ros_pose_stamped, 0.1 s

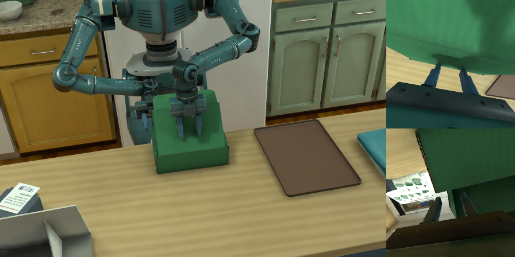R 481 -90 972, 99 -3 -10, 3 100 2, 45. L 569 17 994, 14 0 -99, 1 100 0, 45. Base. Camera 1834 -156 1938, -80 12 -59, 17 98 -4
right_pose: {position: {x: 0.4812, y: -0.0902, z: 0.9717}, orientation: {x: 0.018, y: 0.742, z: 0.000, w: 0.670}}
right_gripper: {position: 0.0448}
left_pose: {position: {x: 0.5692, y: 0.0169, z: 0.9940}, orientation: {x: 0.003, y: 0.997, z: 0.001, w: 0.071}}
left_gripper: {position: 0.0451}
base: {forward: 0.0000, left: 0.0000, turn_left: 0.000}

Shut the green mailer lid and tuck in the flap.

right_pose: {position: {x: 0.4758, y: -0.0902, z: 0.9722}, orientation: {x: 0.018, y: 0.743, z: -0.001, w: 0.669}}
left_pose: {position: {x: 0.5689, y: 0.0169, z: 0.9936}, orientation: {x: 0.003, y: 0.998, z: 0.001, w: 0.070}}
base: {forward: 0.0000, left: 0.0001, turn_left: 0.000}
